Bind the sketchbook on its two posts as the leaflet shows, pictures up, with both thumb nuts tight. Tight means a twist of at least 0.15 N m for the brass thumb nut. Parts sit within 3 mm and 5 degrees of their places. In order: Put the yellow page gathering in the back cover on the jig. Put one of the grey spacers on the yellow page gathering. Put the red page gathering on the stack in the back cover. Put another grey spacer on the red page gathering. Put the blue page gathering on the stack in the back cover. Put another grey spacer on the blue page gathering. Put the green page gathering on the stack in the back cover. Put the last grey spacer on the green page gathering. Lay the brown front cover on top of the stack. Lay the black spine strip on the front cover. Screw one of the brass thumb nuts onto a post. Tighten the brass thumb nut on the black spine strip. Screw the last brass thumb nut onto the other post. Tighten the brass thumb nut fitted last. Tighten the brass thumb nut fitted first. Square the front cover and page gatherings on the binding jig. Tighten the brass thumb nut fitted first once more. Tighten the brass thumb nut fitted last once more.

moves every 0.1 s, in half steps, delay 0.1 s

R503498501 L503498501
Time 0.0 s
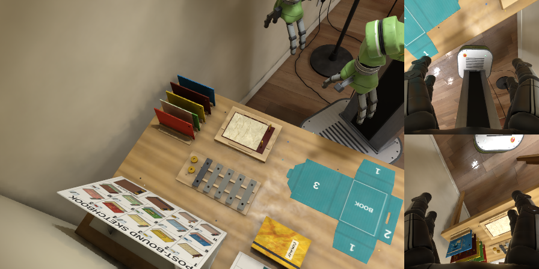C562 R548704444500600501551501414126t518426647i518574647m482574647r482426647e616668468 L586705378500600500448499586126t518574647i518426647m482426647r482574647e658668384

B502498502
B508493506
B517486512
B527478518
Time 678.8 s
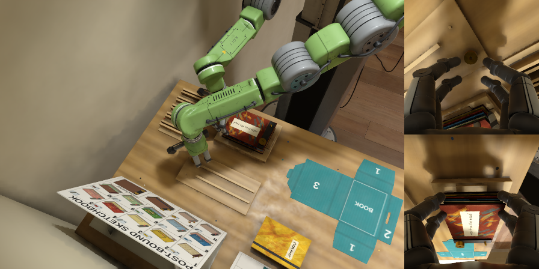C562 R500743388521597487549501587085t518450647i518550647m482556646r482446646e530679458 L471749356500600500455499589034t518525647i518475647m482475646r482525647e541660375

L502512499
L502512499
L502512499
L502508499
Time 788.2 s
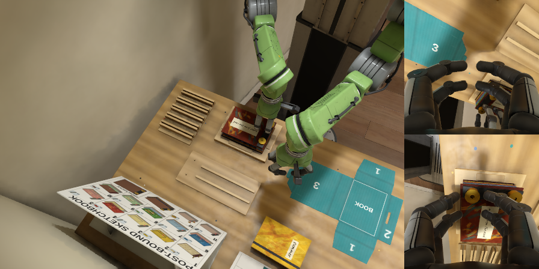C562 R530738381500600501460501408036t519474647i518527647m482525647r482475647e529686457 L541728333500600499400500506012t518514631i518486631m482486631r482514631e596681385

R498498496500462500500
R499498492500436500500
R499498487500418500500
R503500486500408500500
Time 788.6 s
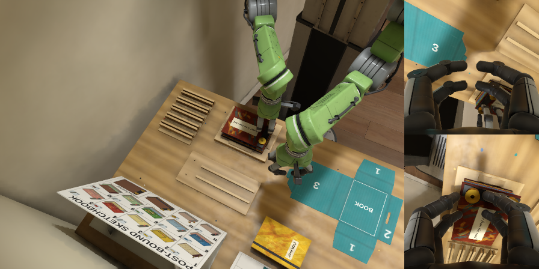C562 R530738380500600502484502401035t519474647i518526647m482525647r482475647e529686456 L541728333500600499400500506012t518514631i518486631m482486631r482514631e596681385

R503500486499406498500
R505498487499406498500
R507498491500406500500
R510498492498406501500
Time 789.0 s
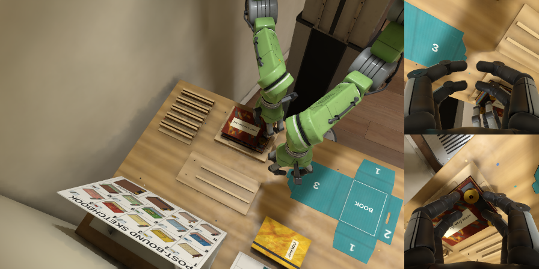C562 R530738376500600501548501412035t519474647i518525647m482525647r482475647e529685453 L541728333500600499400500506012t518514631i518486631m482486631r482514631e596681385

R512502493500406500500
R512500493500406500500
R514500496500406500500
R515498500500406500500
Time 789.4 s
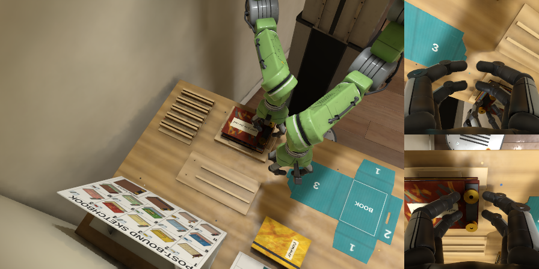C562 R533738374499600501592501461035t519474647i518525647m482525647r482475647e529684451 L541728333500600499400500506012t518514631i518486631m482486631r482514631e596681385

R514498503500406500500
R512498504500406500500
R511500506500406500500
R512500508500406500500
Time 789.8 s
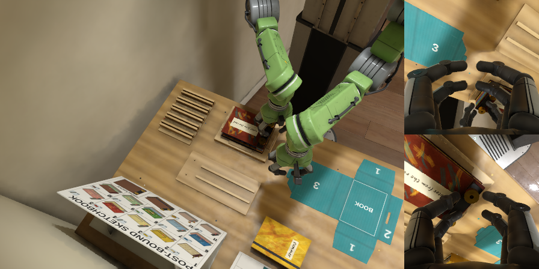C562 R536738374499600500597501526035t519474647i518525647m482525647r482475647e529682451 L541728333500600499400500506012t518514631i518486631m482486631r482514631e596681385

R513500510500406500500
R511500511500406500500
R510498513499406498500
R508498514502406499500
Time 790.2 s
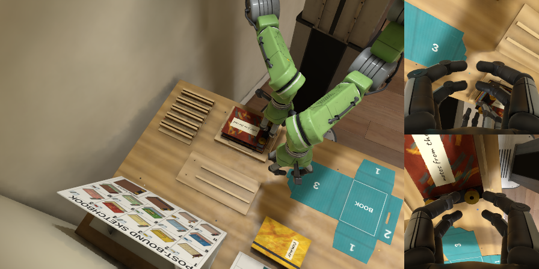C562 R539738376499600499560501580035t519474647i518525647m482525647r482475647e529681453 L541728333500600499400500506012t518514631i518486631m482486631r482514631e596681385

R506498515500406500500
R502500514500406500500
R500500515500408500500
R498500516500408500500
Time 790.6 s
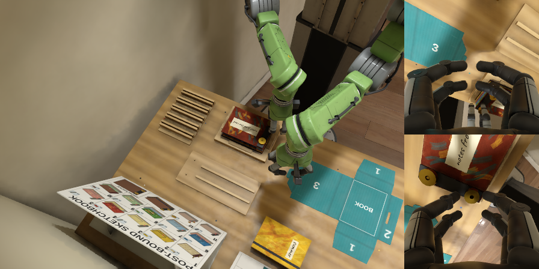C562 R540738379500600499498501600035t519474647i518525647m482525647r482475647e529680455 L541728333500600499400500506012t518514631i518486631m482486631r482514631e596681385

R498500516500406500500
R495500515500406500500
R492500512500406500500
R489500511500406500500
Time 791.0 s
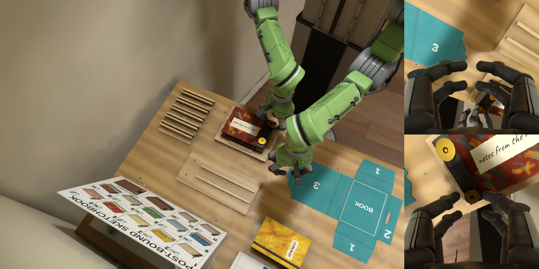C562 R539739382500600500437500578035t519474647i518525647m482525647r482475647e529678458 L541728333500600499400500506012t518514631i518486631m482486631r482514631e596681385

R489498509500406500500
R490500508500406500500
R490500506500406500500
R488498503500406500500
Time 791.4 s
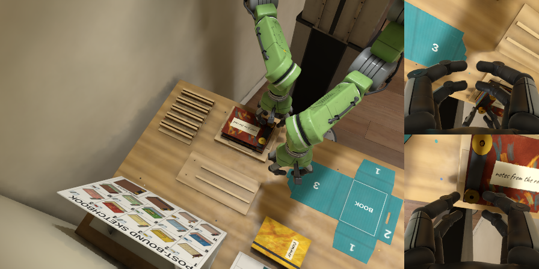C562 R536739384501600500402501522035t519474647i518525647m482525647r482475647e528676460 L541728333500600499400500506012t518514631i518486631m482486631r482514631e596681385

R487498499500410500500
R490500498500424500500
R493500499500444500500
R496500500500470500500
